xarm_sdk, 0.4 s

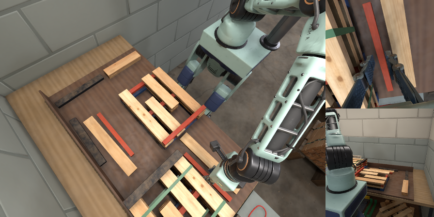R 495 333 886, 4 -1 -100, -100 -3 -4, 28. Base. Camera 686 197 1535, -34 -25 -91, -73 68 8
arm.set_servo_cartesian([495.4, 333.5, 885.7, -177.6, -0.4, -88.3])
arm.set_gripper_position(172)
base.move(0.0, 0.0, 0.0)

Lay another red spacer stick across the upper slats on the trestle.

arm.set_servo_cartesian([495.7, 333.2, 856.8, -177.3, -0.2, -88.3])
base.move(-0.2, 0.0, 0.0)
